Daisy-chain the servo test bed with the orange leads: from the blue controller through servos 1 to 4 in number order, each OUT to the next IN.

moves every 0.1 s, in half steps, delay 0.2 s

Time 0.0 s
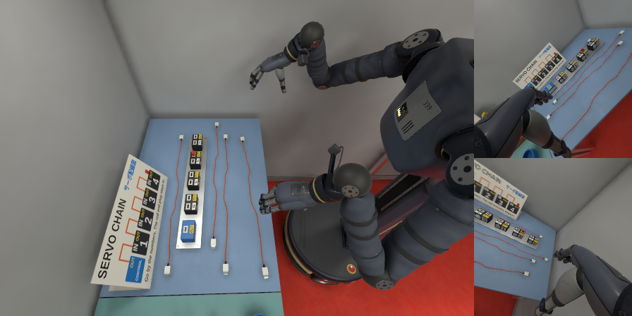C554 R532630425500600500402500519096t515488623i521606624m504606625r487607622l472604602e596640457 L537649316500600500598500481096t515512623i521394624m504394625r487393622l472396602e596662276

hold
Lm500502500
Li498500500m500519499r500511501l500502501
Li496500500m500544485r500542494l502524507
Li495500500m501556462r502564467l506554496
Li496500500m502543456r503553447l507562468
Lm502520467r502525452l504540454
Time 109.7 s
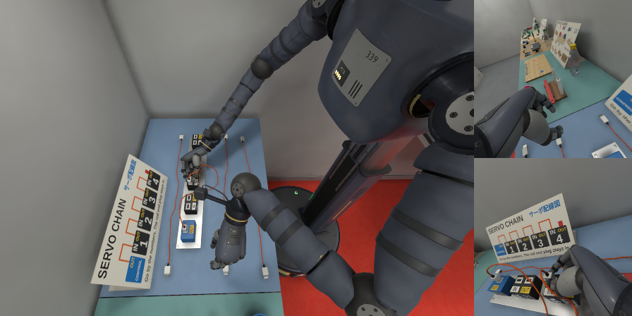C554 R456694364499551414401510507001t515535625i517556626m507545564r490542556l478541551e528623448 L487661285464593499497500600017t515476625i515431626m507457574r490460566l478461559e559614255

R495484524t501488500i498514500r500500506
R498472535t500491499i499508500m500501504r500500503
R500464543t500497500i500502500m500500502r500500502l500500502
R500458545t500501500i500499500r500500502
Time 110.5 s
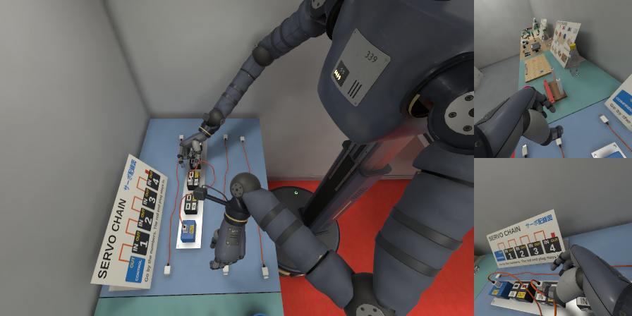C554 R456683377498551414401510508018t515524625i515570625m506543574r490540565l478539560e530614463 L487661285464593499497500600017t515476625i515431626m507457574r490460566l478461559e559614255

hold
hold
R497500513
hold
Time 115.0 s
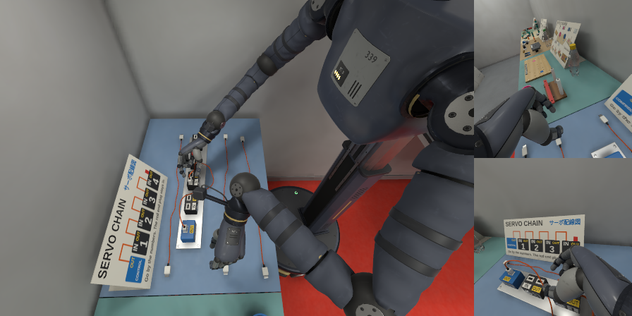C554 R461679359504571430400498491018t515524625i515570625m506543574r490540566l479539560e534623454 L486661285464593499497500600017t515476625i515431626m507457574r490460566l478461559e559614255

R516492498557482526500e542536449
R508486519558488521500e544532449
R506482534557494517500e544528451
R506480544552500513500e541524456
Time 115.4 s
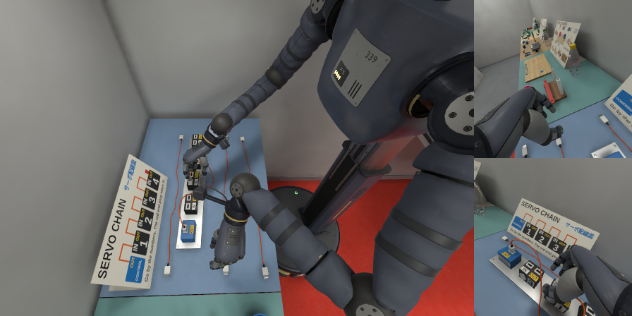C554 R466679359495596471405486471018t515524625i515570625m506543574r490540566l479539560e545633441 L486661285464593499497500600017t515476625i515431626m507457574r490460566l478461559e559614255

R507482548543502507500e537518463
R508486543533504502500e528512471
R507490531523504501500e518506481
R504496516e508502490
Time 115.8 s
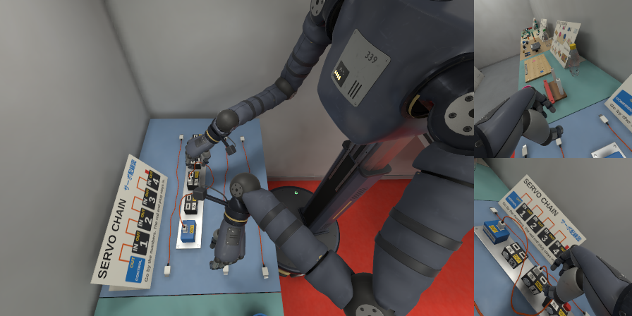C554 R467675370489599504406491468018t515524625i515570625m506543574r490540566l479539560e553637433 L486661285464593499497500600017t515476625i515431626m507457574r490460566l478461559e559614255

hold
R500500498502500500500
hold
hold
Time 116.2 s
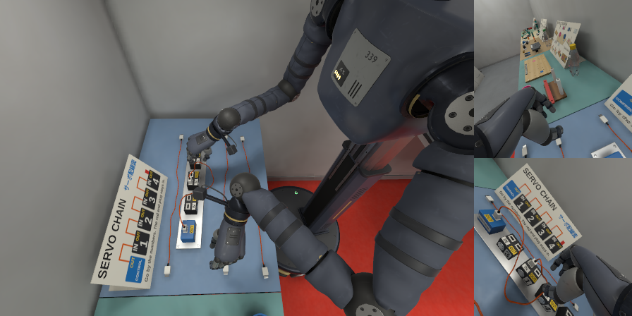C554 R467674373489599509406492468018t515524625i515570625m506543574r490540566l479539560e554637431 L486661285464593499497500600017t515476625i515431626m507457574r490460566l478461559e559614255

B500500496
B500500486
B500500471
R499500504 L499500502 B500500456
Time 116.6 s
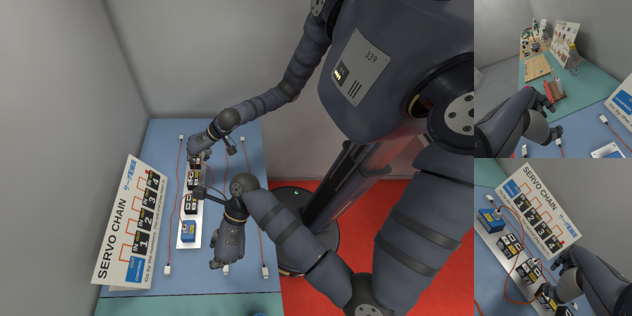C554 R467674373489599510405493469018t515524625i515570625m506543574r490540566l479539560e554637431 L486661286464593499498500600017t515476625i515431626m507457574r490460566l478461559e559614255

B500500444
L499498504 B500500436
B500500431
R502500501 L500500502 B500500430
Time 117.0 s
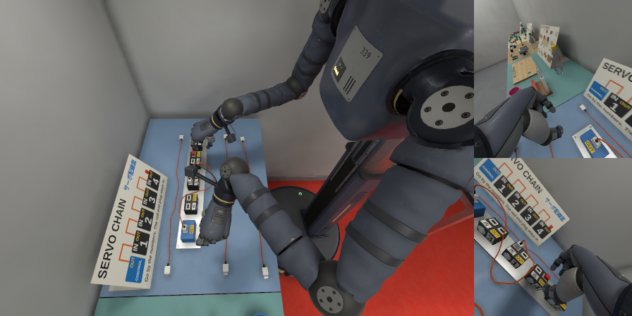C554 R470674392491599511402493483018t515524625i515570625m506543574r490540566l479539560e562637436 L475661303464593505513500599017t515476625i515431626m507457574r490460566l478461559e545614260

B500500434
L500500500 B500500440
R500500498 B500500450
B500500462
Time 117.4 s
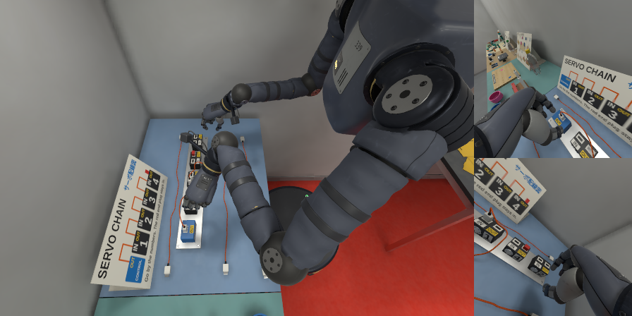C554 R478674418493599513400493503018t515524625i515570625m506543574r490540566l479539560e578637441 L465661329466593512533500594017t515476625i515431626m507457574r490460566l478461559e524614273

R499498496 L501500496 B500500477
B500500491
R499498496 L501500496
hold
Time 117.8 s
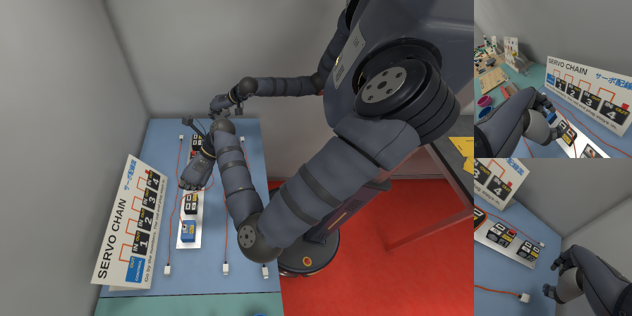C554 R484674429494599513401493513018t515524625i515570625m506543574r490540566l479539560e588637443 L462661343468593515542500591017t515476625i515431626m507457574r490460566l478461559e514614282

hold
hold
hold
hold
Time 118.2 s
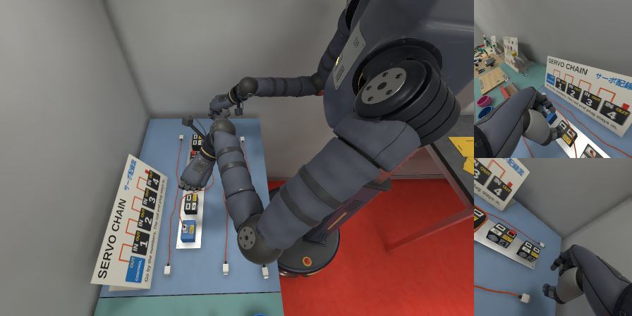C554 R484674428494599513401493513018t515524625i515570625m506543574r490540566l479539560e588637442 L462661342467593515542500591017t515476625i515431626m507457574r490460566l478461559e514614282

hold
hold
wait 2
R504514499508498498500 L506504490495506497500
R507530496518494496500 L513508476488514493500
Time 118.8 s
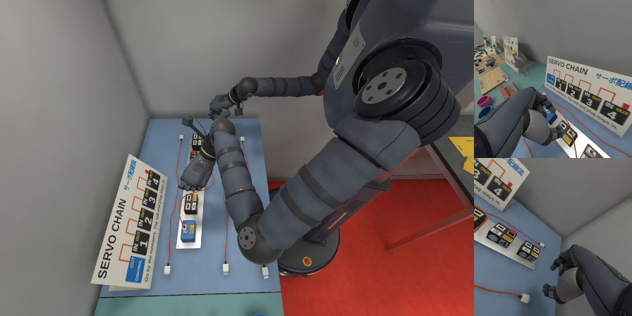C554 R484674428494599513401493513018t515524625i515570625m506543574r490540566l479539560e588637442 L462661342467593515542500591017t515476625i515431626m507457574r490460566l478461559e514614282

R511542493524492497500 L521512466483518490500
R513550493528492496500 L524516462481522488500
R515554494531492493500 L525518459480524486500
R515556494531490493500e492500500 L525516459480524484500
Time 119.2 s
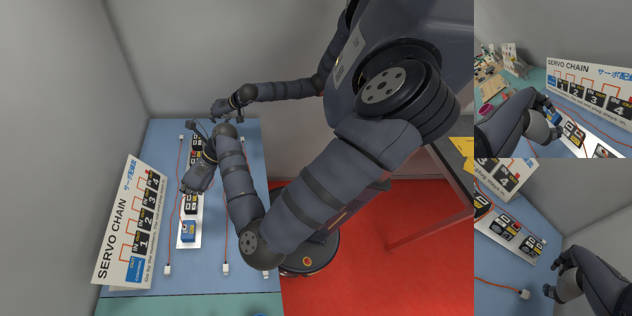C554 R486681428496596527401494508018t515524625i515570625m506543574r490540566l479539560e588638440 L466663336474596509552506585017t515476625i515431626m507457574r490460566l478461559e515612276

R515556494532490495500e484498510 L525516459480524486500
R514552497530490495500e485498499 L525516459478524487500
R510540498521492495500e491500490 L525518459478524487500
R507526496514494497500e494502491 L523518460480526486500
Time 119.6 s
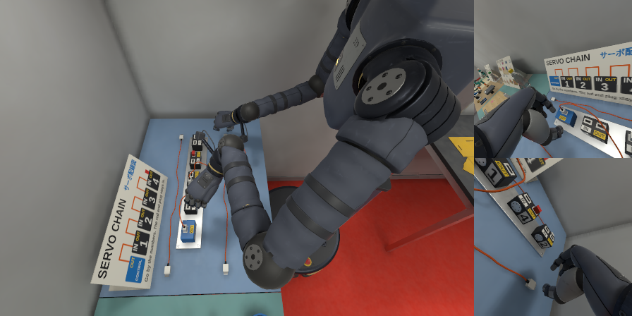C554 R489693428498587549400498500018t515524625i515570625m506543574r490540566l479539560e586637440 L472667327486599497568512572017t515476625i515431626m507457574r490460566l478461559e517607269

R503512497508498498500 L525518459480524486500
L525516459480524486500
L525518459478524487500
R500500502 L526518461478524487500
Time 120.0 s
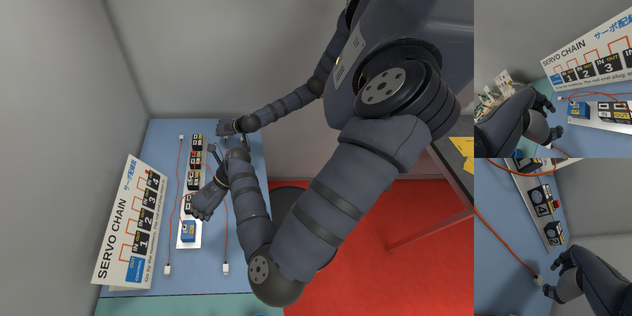C554 R490698428498582557400500496018t515524625i515570625m506543574r490540566l479539560e585638438 L477671318493599485580514558017t515476625i515431626m507457574r490460566l478461559e518604264

L528518461480524486500
L528518461480524486500e504480481
L526518461478524487500
L525520459478524487500
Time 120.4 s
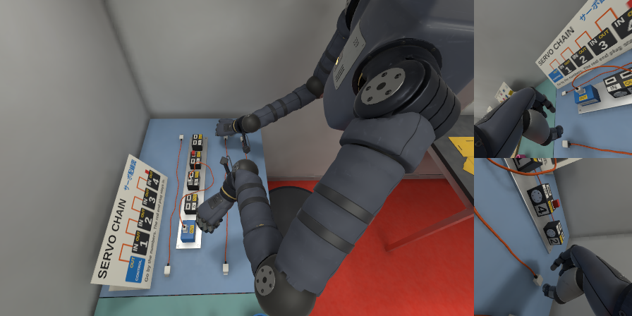C554 R490698428498582557400500496018t515524625i515570625m506543574r490540566l479539560e585638438 L484675307500595468592512537017t515476625i515431626m507457574r490460566l478461559e520599258

L526534461480524486500
L526550461480524486500
L523570468481522488500
L518582473483518490500
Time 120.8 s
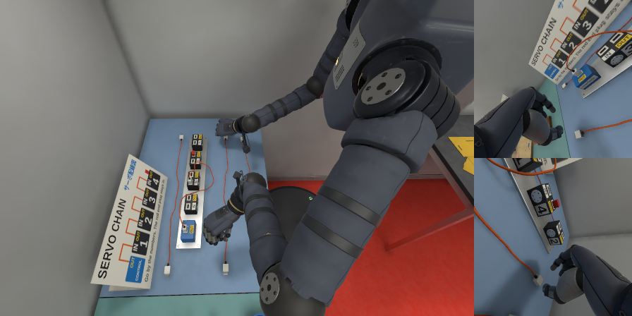C554 R490698428498582557400500496018t515524625i515570625m506543574r490540566l479539560e585638438 L490681298503588453598506518017t515476625i515431626m507457574r490460566l478461559e522598256

L514568480490514492500
L508544490495510495500e497514515
L505522497
hold
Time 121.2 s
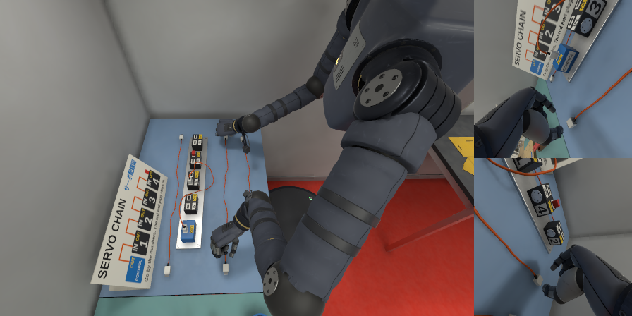C554 R490698428498582557400500496018t515524625i515570625m506543574r490540566l479539560e585638438 L494696292502583444600500504017t515476625i515431626m507457574r490460566l478461559e523603260

hold
hold
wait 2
L500500500
hold
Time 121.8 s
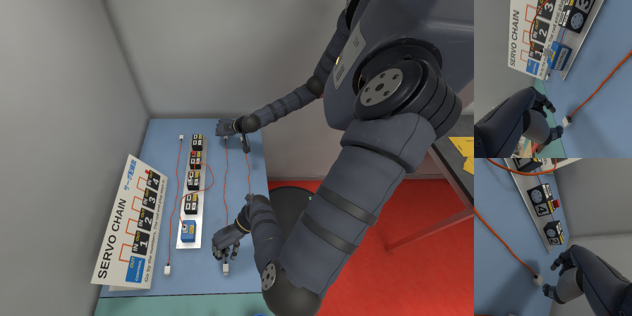C554 R490698428498582557400500496018t515524625i515570625m506543574r490540566l479539560e585638438 L494698292502582443600500503017t515476625i515431626m507457574r490460566l478461559e523604260

hold
R501510506 L501510494498500500500
R501520512 L499518488
R500524516 L499524486500502500500
R500526516500500502500 L498526484
R501530512 L501530487
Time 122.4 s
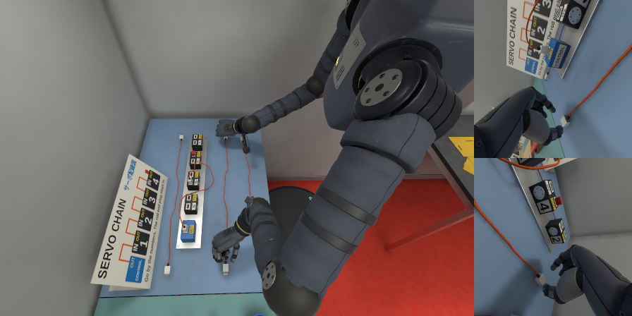C554 R490701430498582557400500496018t515524625i515570625m506543574r490540566l479539560e584637439 L494701289502582443600500503017t515476625i515431626m507457574r490460566l478461559e524605260

R502530508 L501530494
R500522502 L500522498
R500514500 L500512500
R500506500 L500506500
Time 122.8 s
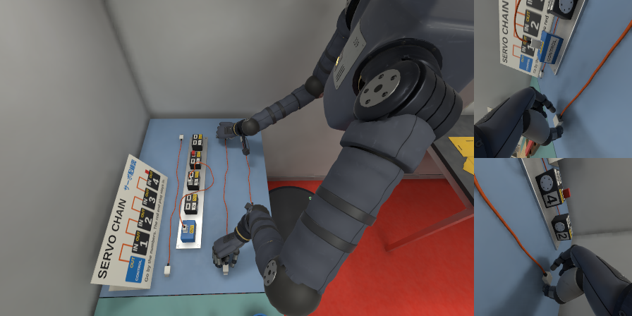C554 R491707432498582558400500497018t515524625i515570625m506543574r490540566l479539560e584637439 L494707288501582443600500503017t515476625i515431626m507457574r490460566l478461559e524607262

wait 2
R500504500t501500500
Rt501504500i500496500 Lt501495500i500505500
Rt501505500i500495500 Lt501494500
R500502502 L500502500i500506500
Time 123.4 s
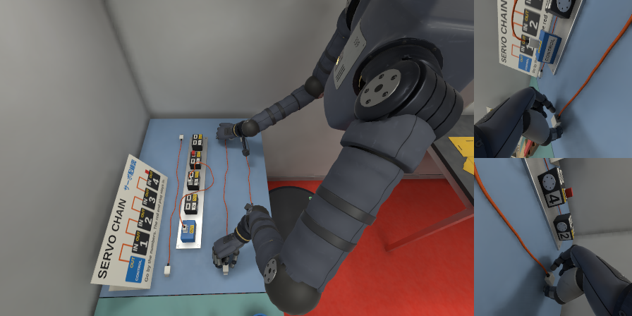C554 R490708432498582557400499497018t514524624i515570625m506543574r490540566l479539560e583638438 L494708288501582443600500503017t514476625i515431626m507457574r490460566l478461559e525608262

Rt501505500i500494500 Lt501494500i501507500
Rt501505500i500494500 L502502500500500498500t501495500i501507500
Ri501494500 L502502500t501495500i501508500
Rt501505500i501493500 Lt500494500i501509499
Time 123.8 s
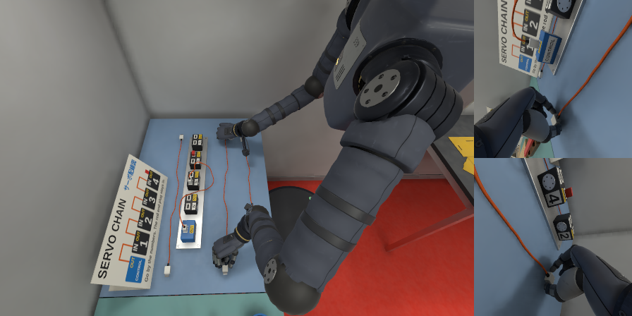C554 R490708432497582557400499497011t514529625i515565626m506543574r490540566l479539560e583638438 L493708288501582442600500503009t514470625i515435626m507457574r490460566l478461559e525608262

Rt501500500 Lt501494498i502509497r500500499
Rt501506498i501492497r500500499l500500499 Lt501488496i502514495m500500497r500500497l501500498
Rt501512496i502487495m500500497r500500497l501500497 Lt502483494i503519493
Rt502518494i503484493 Lm500500497r500500497l501499497
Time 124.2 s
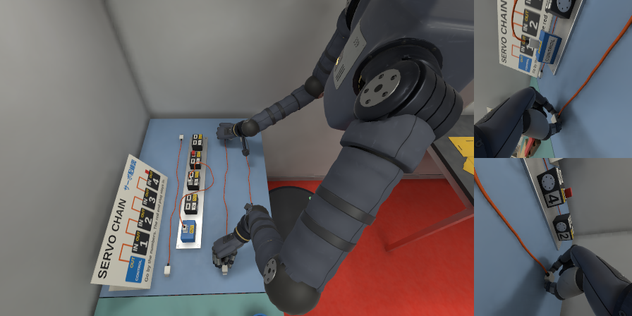C554 R490708432497582557400499497007t515530625i515562627m506543574r490540566l479539560e583638438 L493708288501582442600500503006t515468625i515438626m507457574r490460566l478461559e525608262

R502502500i502485495m500500497r500500497 Lm500500497r500500497
Rm500500497r500500497l501501497 Lm500500497l501500498
Rm500500497 Lm500500497r500500497l500500498
Rm500500497r500500497
